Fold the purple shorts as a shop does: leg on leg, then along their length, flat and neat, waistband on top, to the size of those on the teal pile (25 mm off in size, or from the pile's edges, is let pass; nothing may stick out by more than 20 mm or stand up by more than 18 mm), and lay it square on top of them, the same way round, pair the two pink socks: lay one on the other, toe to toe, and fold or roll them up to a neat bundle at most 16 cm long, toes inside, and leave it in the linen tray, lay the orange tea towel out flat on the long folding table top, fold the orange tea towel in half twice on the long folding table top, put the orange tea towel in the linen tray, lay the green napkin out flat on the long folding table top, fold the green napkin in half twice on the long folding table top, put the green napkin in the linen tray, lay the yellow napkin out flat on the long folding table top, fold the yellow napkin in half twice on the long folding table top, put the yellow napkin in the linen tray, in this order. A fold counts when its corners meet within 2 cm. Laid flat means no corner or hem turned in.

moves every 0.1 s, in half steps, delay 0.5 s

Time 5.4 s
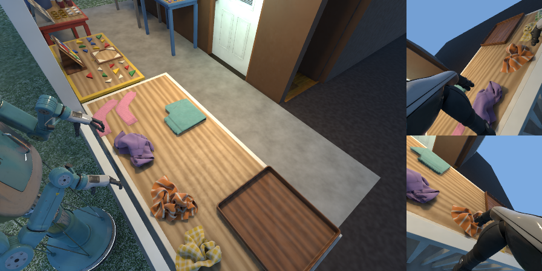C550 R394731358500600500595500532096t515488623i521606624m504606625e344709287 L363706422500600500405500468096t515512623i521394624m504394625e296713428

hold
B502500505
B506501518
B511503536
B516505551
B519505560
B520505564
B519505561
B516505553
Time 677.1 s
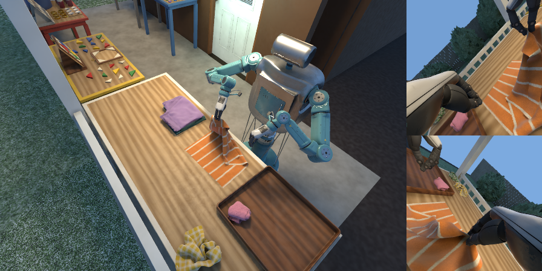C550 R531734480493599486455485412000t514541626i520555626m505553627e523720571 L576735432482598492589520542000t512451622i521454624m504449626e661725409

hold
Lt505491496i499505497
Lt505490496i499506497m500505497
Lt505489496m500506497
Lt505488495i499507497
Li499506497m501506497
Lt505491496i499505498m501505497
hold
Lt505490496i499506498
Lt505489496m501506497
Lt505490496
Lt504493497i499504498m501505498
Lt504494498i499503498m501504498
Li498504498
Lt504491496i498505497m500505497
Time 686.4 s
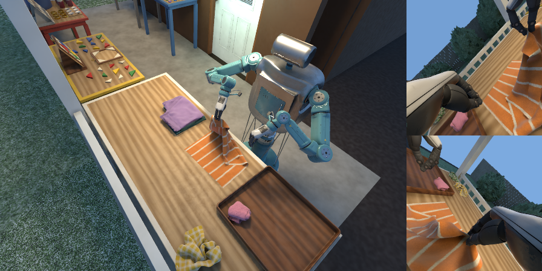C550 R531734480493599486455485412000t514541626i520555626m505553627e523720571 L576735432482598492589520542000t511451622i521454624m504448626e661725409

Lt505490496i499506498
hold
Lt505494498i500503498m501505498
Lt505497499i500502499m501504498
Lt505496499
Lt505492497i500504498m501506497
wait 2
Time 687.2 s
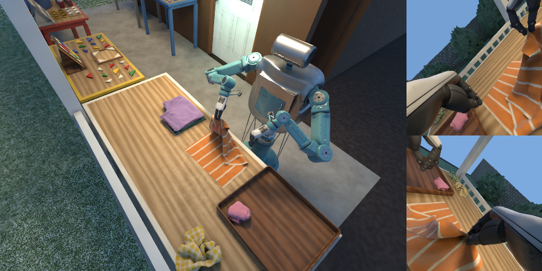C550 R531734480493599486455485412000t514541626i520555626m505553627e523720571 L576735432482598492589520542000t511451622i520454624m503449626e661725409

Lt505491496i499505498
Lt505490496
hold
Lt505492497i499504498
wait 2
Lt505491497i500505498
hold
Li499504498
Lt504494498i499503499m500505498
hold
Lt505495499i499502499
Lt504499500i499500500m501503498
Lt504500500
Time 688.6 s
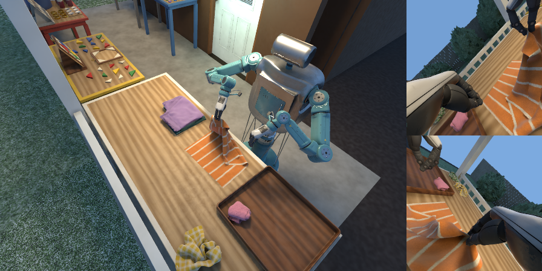C550 R531734480493599486455485412000t514541626i520555626m505553627e523720571 L576735432482598492589520542000t512450622i521455624m504449626e661725409

hold
Lt505498499i500502499m500504498
Lt505496499i500503499
Lt505494498i500503498m501505498
Lt505493498i500504498
Lt505495498i499503498
Lt505492497i499504498m500506497
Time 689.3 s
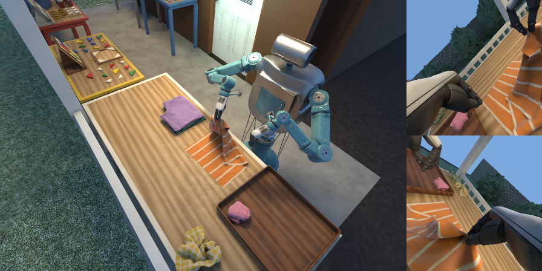C550 R531734480493599486455485412000t514541626i520555626m505553627e523720571 L576735432482598492589520542000t511451622i521454624m503449626e661725409

hold
Lt505491497i499505498
hold
Lt505493497i500504498
Lt505495498i500502499m501505497
Li500502499
Lt505491497i499504498m501506497
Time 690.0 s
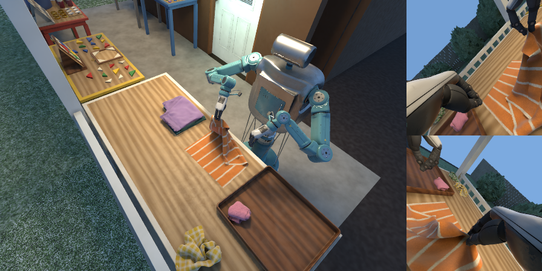C550 R531734480493599486455485412000t514541626i520555626m505553627e523720571 L576735432482598492589520542000t511451622i521455623m504448626e661725409

Lt505490496i499506498
hold
Lt505493497i499504498m500506497
Lt504501501i500499500m500503499
Lt505496499i500502499m500505498
Lt505493497i500504498m501506497
Lt505495498i499503499m501505497
Lt505495498
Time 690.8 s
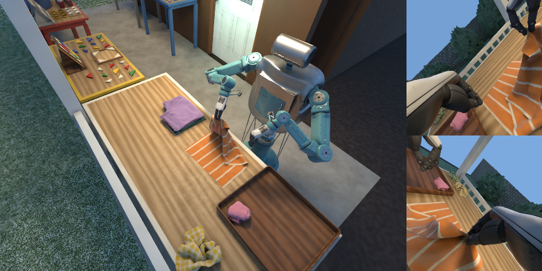C550 R531734480493599486455485412000t514541626i520555626m505553627e523720571 L576735432482598492589520542000t511451622i521454624m504448626e661725409

Lt505492497i499504498m500506497
Lt505493497
hold
Lt505491497m501506497
Lt505490497i499505498
hold
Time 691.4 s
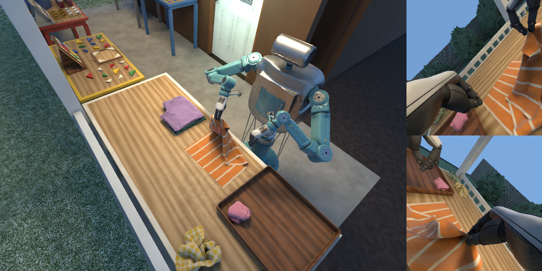C550 R531734480493599486455485412000t514541626i520555626m505553627e523720571 L576735432482598492589520542000t511451622i521455623m503449626e661725409

Lt505494498i500503499m501505498
Lt505497499i500501499m501504498
Lt505498499
Lt505496498i500502499m501505497
Lt505491497i499505498m501506497
Lt505488495i499507497m501507496
Lt505489495i499506497
Lt505491497i500505498m500507497
Lt505490496
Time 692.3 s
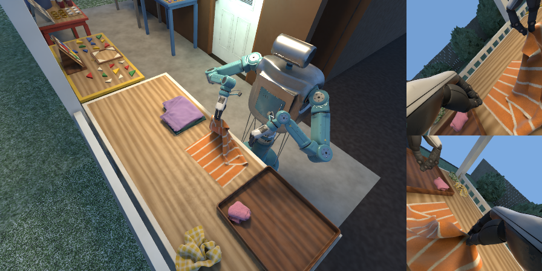C550 R531734480493599486455485412000t514541626i520555626m505553627e523720571 L576735432482598492589520542000t511451622i521454623m504448626e661725409

hold
Lt505495498i499502499m500505497
hold
hold
Lt505492497i499504498m501506497
Lt505491497i499505498
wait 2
Lt505494498i500503499m501505498
Lt505495499
Lt505496499i500502499
Lt505499500i500500499m500504498
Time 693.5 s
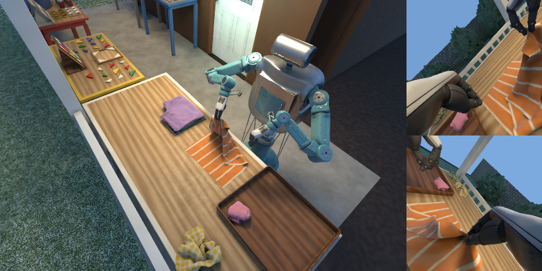C550 R531734480493599486455485412000t514541626i520555626m505553627e523720571 L576735432482598492589520542000t511451622i520454624m504448626e661725409

hold
Lt505496498i500502499m500505497
Lt505492497i500505499m501506497
Lt505490496i499506498m501507497
Lt505493497i499504498m501506497
Lt505496499i499501499m501505498
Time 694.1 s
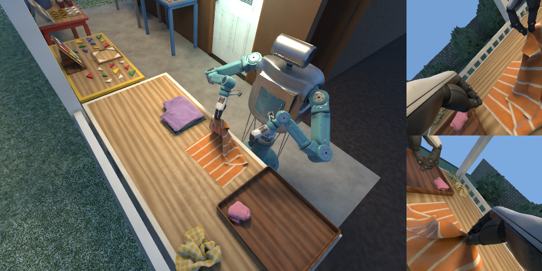C550 R531734480493599486455485412000t514541626i520555626m505553627e523720571 L576735432482598492589520542000t511451622i521454623m504448626e661725409

Lt505495498i500502499m501505497
Lt505492497i500504498m501506497
hold
Lt505491497i499505498
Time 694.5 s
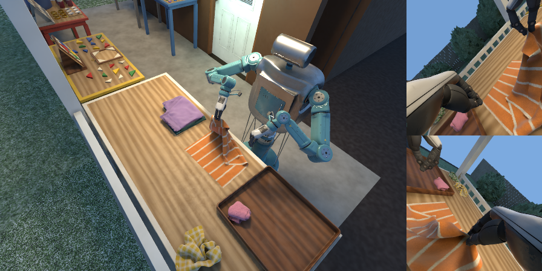C550 R531734480493599486455485412000t514541626i520555626m505553627e523720571 L576735432482598492589520542000t511451622i520455624m504448626e661725409

Lt505490496m500507496
Lt505491497m500507497
Lt505494498i500503499m500506497
Lt505495498i500502499m501505497
Lt505497499i500501499m501505498
Lt505496499i499502499
Lt505492497i499504498m500506497
hold
Lt505494498i500503499
Lt505493498i500503499
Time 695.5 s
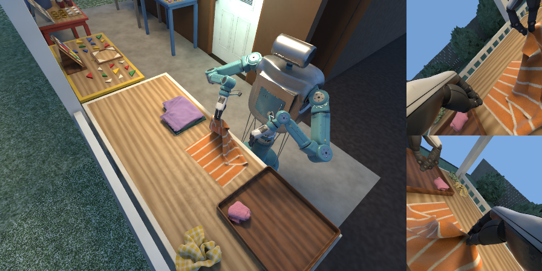C550 R531734480493599486455485412000t514541626i520555626m505553627e523720571 L576735432482598492589520542000t511451622i521455624m504448626e661725409

Lt505494498
Lt505496499i499501499m501504498
Lt505497499
Lt505496498
Lt505493497i500504498m501506497
Lt505491497i500505498m501507497
Lt506489495i499506497m501507496
Lt505490496i499505498
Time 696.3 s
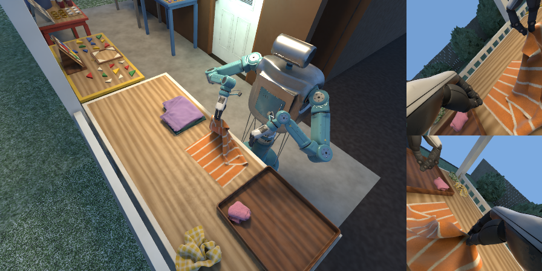C550 R531734480493599486455485412000t514541626i520555626m505553627e523720571 L576735432482598492589520542000t511451622i521454624m503448626e661725409

Lt505492497i499504499m501506497
Lt505490496i500505498m501507497
Lt505493497i500504498m501506497
Lt505495499i500502499m500505498
Lt505493498i499503499m500506497
Lt505492497i499503498
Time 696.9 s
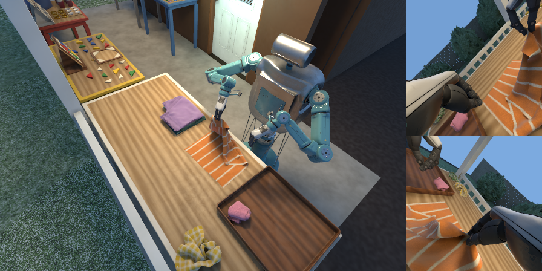C550 R531734480493599486455485412000t514541626i520555626m505553627e523720571 L576735432482598492589520542000t511451622i521455624m504448626e661725409

Lt504497499i499501499m501504498
Lt504498500
Lt505493498i499503499m501506497
Lt505492497
Lt505495498i500503499m500505497
Lt505497499i500502499
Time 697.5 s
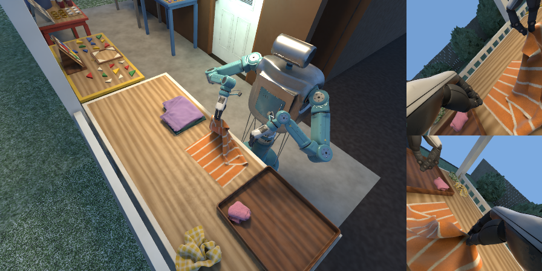C550 R531734480493599486455485412000t514541626i520555626m505553627e523720571 L576735432482598492589520542000t511450622i521455624m503448626e661725409

hold
Lt505494498i499503499
Li499503498m501506497
Li499503499
Lt505495498
Lt505493497i500504498
Lt505496499i500502499m501505498
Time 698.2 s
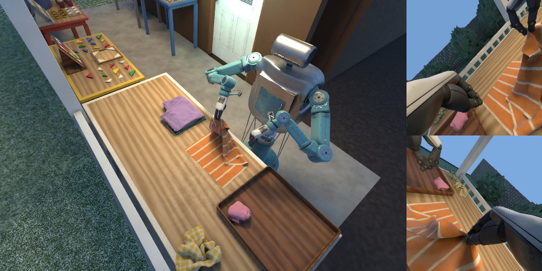C550 R531734480493599486455485412000t514541626i520555626m505553627e523720571 L576735432482598492589520542000t511450622i521454624m504448626e661725409

Lt505494498i500503498m501506497
Lt505492497i499504498
hold
Lt505491496i499505498m500507496
hold
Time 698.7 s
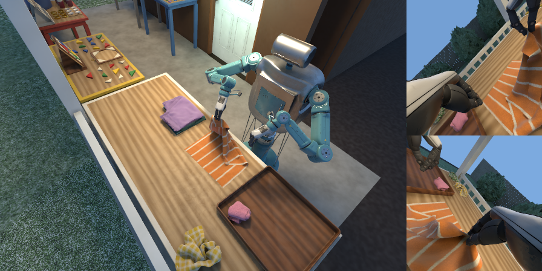C550 R531734480493599486455485412000t514541626i520555626m505553627e523720571 L576735432482598492589520542000t511451622i521455624m504448626e661725409

hold
hold
Lm501507497
hold
hold
Lt505491497i499504498
Lt505492497
hold
Li500504498
hold
hold
Lt505491496
hold
Li499504498
Lt505490496i499505498
hold
hold
Lt505491497i500504498
Lt505492497
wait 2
Lt505492497
Lt505491497
hold
Lt505492497i499503499m500506497
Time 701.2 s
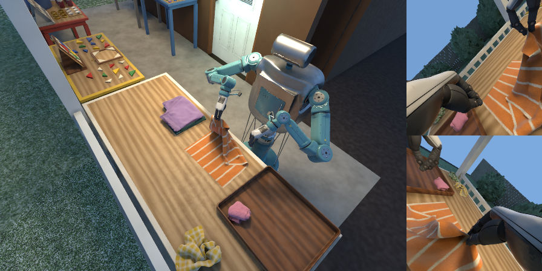C550 R531734480493599486455485412000t514541626i520555626m505553627e523720571 L576735432482598492589520542000t512450622i521455624m504448626e661725409

Lt504494498i499502499
Lt504495498
Lt504496498i499502499m501505497
Lt505495498m501506497
Lt505492497i499504498
Lt505490496i499505497m500507496
hold
Lt506489496i500506498m501508496
Lt506487495i500507497m501508496
Lt506490496i500505498
Lt505494498i499502499m500506497
Li499502499
hold
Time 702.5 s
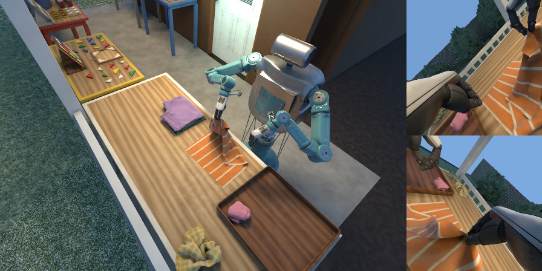C550 R531734480493599486455485412000t514541626i520555626m505553627e523720571 L576735432482598492589520542000t511450622i520455623m504448626e661725409

hold
hold
Lm501506497
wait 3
Lt505493497
hold
Li499504498
Lt505492497m501507497
Lt505491497i499505498
Lt506490496
Lt506492497i500504498
Lt505495498i500502499m501506497
Lt505494498i500502499
Lt505492497i500503498
Lt505491497i500504498m500507496
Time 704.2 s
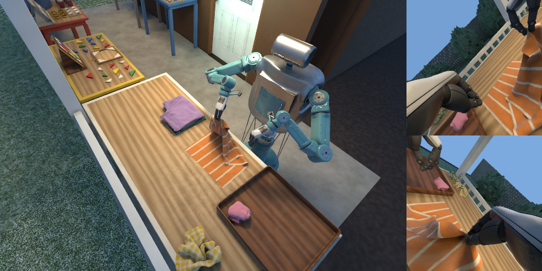C550 R531734480493599486455485412000t514541626i520555626m505553627e523720571 L576735432482598492589520542000t511451622i520455623m504448626e661725409

Lt505491496i499505498
Lt505490496
Lt505492497i499504499
Li500504498m501507497
Lt505494498i500503498m501506497
Lt505495499i500502499
Lt505492497i499503499
Lm500507497
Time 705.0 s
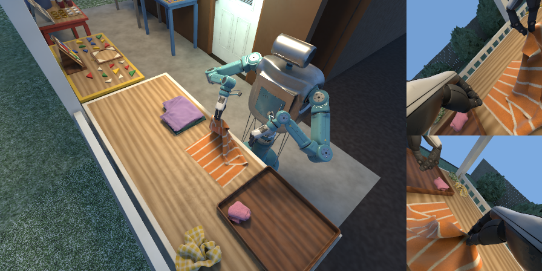C550 R531734480493599486455485412000t514541626i520555626m505553627e523720571 L576735432482598492589520542000t511450622i520455624m504448626e661725409

Lt505495498i500502499m500506497
Lt505496499m501505497
Lt505496499i500501499
Lt505494498i499503499m501506497
